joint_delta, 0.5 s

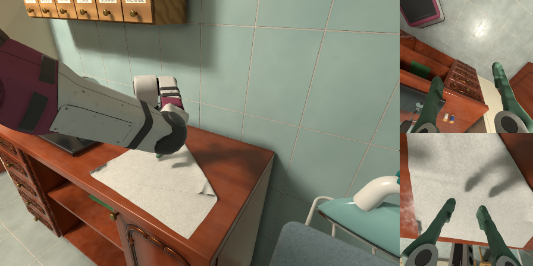R joints 13 54 84 -128 99 50, 392 -413 61, 1 -2 -100, -77 -64 0, 46. L joints 55 46 53 -144 115 169, 532 383 208, 0 0 -100, 0 100 0, 100. Torso joints 750. Camera -233 -418 465, 85 -20 -49, -23 -97 1

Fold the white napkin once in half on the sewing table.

R393523646542485337500 L500500499499499500500
